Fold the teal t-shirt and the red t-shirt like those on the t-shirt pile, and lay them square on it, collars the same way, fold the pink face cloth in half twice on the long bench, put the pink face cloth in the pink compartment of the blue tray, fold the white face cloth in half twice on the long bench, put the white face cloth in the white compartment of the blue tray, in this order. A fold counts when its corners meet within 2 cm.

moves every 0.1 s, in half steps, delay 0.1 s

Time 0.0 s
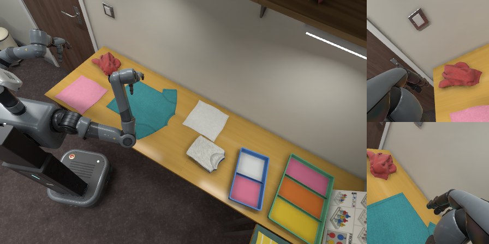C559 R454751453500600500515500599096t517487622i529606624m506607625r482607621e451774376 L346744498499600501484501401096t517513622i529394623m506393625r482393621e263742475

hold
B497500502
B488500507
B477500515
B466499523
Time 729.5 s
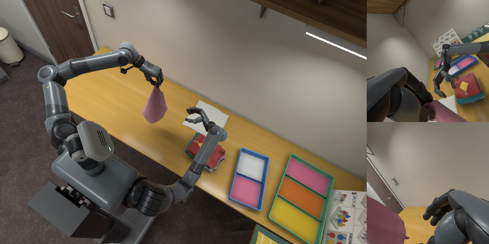C559 R536757409408534519518493598043t516517623i526577625m506577625r485577621e529768304 L489716426525597492406526523000t516460622i524447623m506450625r487452621e373695410

R490534512497500516500t500498500i500502500m500502500r500502500 L501492496502520499500
R489532510497500514500 L502492495502518499500
R491530510497500514500t500498500i500502500m500501500r500502500 L503494497503516501500
R492524507498500511500i500501500m500501500 L501494497503514501500
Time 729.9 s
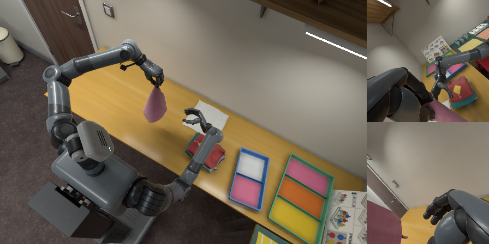C559 R533764412405524519519498598047t516515623i526579625m506579625r485579621e526770305 L489714425523597491411525537000t515460622i524447623m506450625r487452621e377697411

R493518505499500509500 L501496497500512500500
R495514504 L499498498500508500500
R497510503499500504500
L499498498500502500500
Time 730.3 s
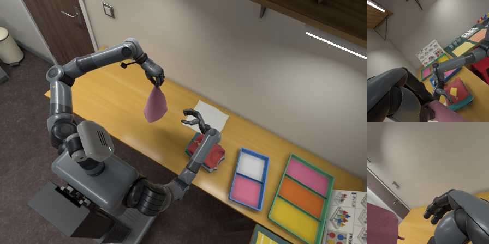C559 R532768413403519518519499598049t516514623i527579625m506580625r484580621e524770307 L489714425522597490414525544000t515460622i524447623m506450625r487452621e380697412

hold
R500500500 L502500499
hold
hold
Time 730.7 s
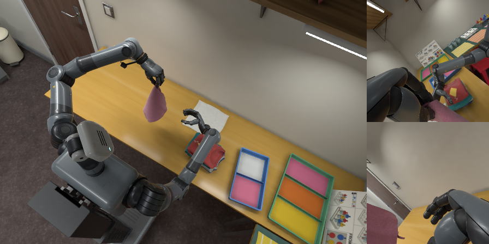C559 R532768413403518518519500598049t516514623i527579625m506580625r484580621e524770307 L489714425522597489414525544000t515460622i524447623m506450625r487452621e380697412

hold
hold
hold
hold
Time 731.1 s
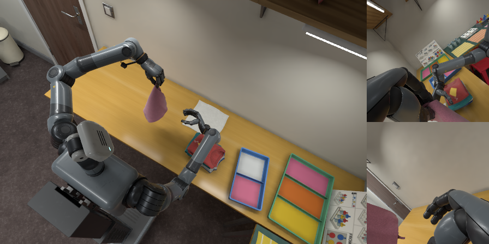C559 R532768413403518518519500598049t516514623i527579625m506580625r484580621e524770307 L489714425522597489414525544000t515460622i524447623m506450625r487452621e380697413

hold
R499500498 L499498498500502500500
R499498496 L499498496500506500500
R497498497 L498500494500510500500
R495496498 L497500492500512500500
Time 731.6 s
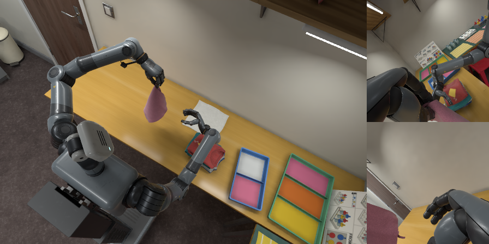C559 R531768413403518518519500598049t516514623i527579625m506580625r484580621e524770307 L489714424522597489415525547000t515460622i524447623m506450625r487452621e381698413

R494496496500498500500 L499500492500518500500
R493494494 L498498490500522500500e518500504
R495494491 L498498488500524500500e524498506
R495492491500498500500 L498498488500528500500e525502504
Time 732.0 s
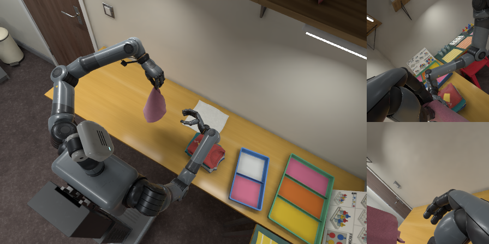C559 R530767412403518517518500598049t516514623i527579625m506580625r484580621e523771306 L489714422520597486422525558000t515460622i524448623m506450625r487452621e384698413

R493490492 L497500486500530500500
R493490492500498500500t501501500m500499500r500499500 L498500484500532500500
R490490491500498500500 L498498484500534500500
R490492491500498500500t500501500i500499500 L498500482501536502500
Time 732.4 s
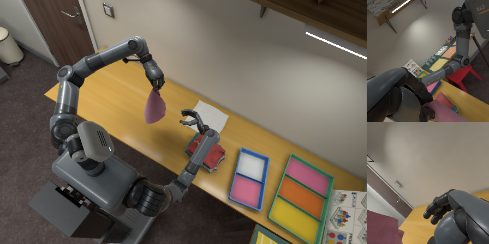C559 R529765410403518516517500599049t517514623i527579625m506579625r484580621e523772304 L488713419517597482438525574000t515459622i524448623m506450625r487452621e390699415

R490490489500498500500 L498500482501536502500
R488490490500496500500 L499500481500536500500
R488492490 L500498483500536500500
R488492491500498500500 L498498484500534500500
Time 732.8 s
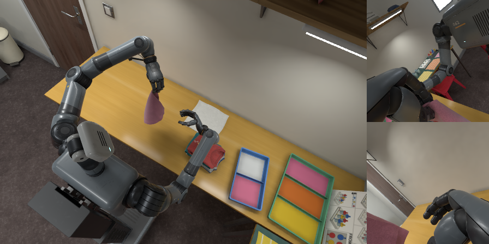C559 R526763408403518514515500599048t517515623i526579625m506579625r485579621e522773303 L487713415512597478459525588000t515459622i524448623m506450625r487452621e398700415

R488492491500498500500 L498500484500534500500e535496498
R490490491 L496500484501532502500e535494498
R491490493500498500500 L496500484501530502500e531492497
R493492492r500499500 L496500484500530500500
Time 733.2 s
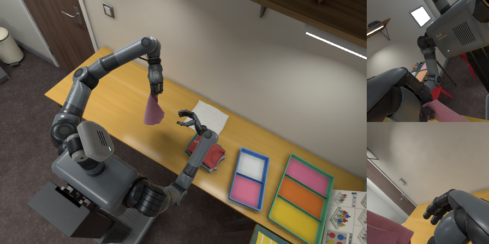C559 R524762406403518513514500599048t517515623i526579625m506579625r485579621e521773301 L486713412506597476482525595000t515459622i524448623m506450625r487452621e406700415

R493492492500498500500m500499500 L499500485500526500500
R493494494 L500500487500524500500
R496494495500498500500 L500498489501520502500e517480494
R497496497 L499498492501516502500e506466493
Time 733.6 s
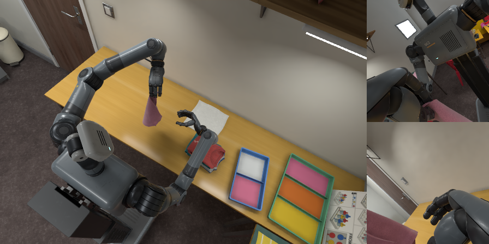C559 R523760405402518512512500599047t517515623i526579625m506578625r485579621e521773300 L486713409501597475500525597000t515459622i524448623m506450625r487452621e412699415

R497496497 L498498494500510500500e501470496
R497496497 L497498497500506500500e501482497
L498500501e504492499
Le502496499
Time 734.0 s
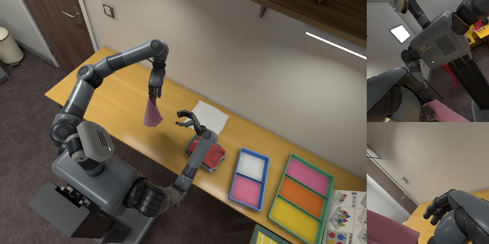C559 R522759404402518512512500599047t517515623i526579625m506578625r485579621e521774300 L485713408499597476507524597000t515459622i524448623m506450625r487452621e413694414

hold
hold
hold
hold
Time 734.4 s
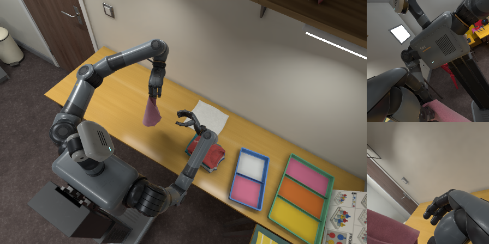C559 R522759404402518512512500599047t517515623i526579625m506578625r485579621e521774300 L486713408499597476507525597000t515459622i524448623m506450625r487452621e413693414

hold
hold
hold
hold
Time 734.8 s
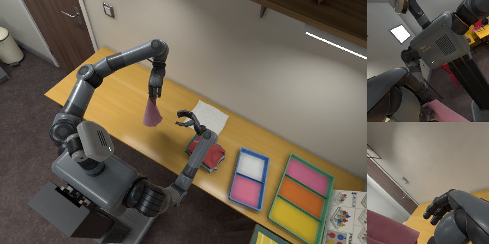C559 R522759404402518512512500599047t517515623i526579625m506578625r485579621e521774300 L485713408499597476507524597000t515459622i524448623m506450625r487452621e413693414

hold
hold
hold
hold
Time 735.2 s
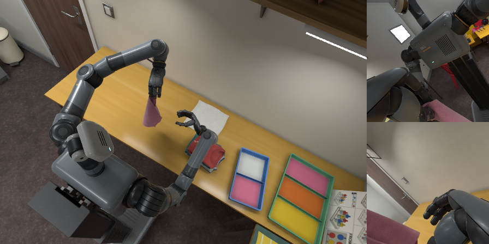C559 R522759404402518512512500599047t517515623i526579625m506578625r485579621e521774300 L485713408499597476506524597000t515459622i524448623m506450625r487452621e413693414

hold
hold
hold
hold
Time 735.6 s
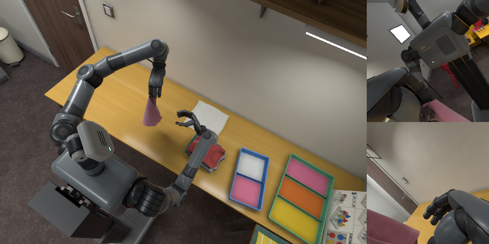C559 R522759404402518512512500599047t517515623i526579625m506578625r485579621e521774300 L485713408499597476506524597000t515459622i524448623m506450625r487452621e413693414

hold
hold
hold
hold
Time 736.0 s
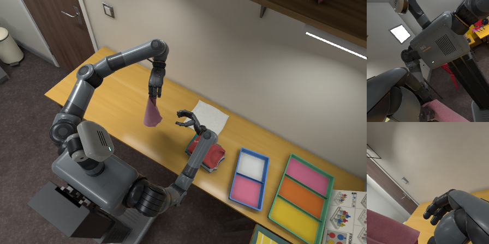C559 R522759404402518512512500599047t517515623i526579625m506578625r485579621e521774300 L485713408499597476506524597000t515459622i524448623m506450625r487452621e413693414

hold
hold
hold
hold
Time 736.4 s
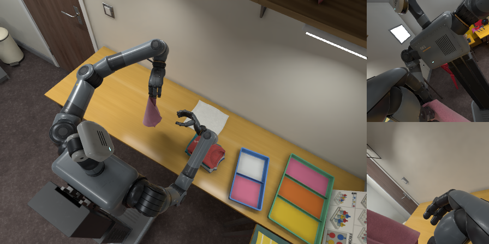C559 R522759404402518512512500599047t517515623i526579625m506578625r485579621e521774300 L485713408499597476506524597000t515459622i524448623m506450625r487452621e413693414

hold
hold
hold
hold
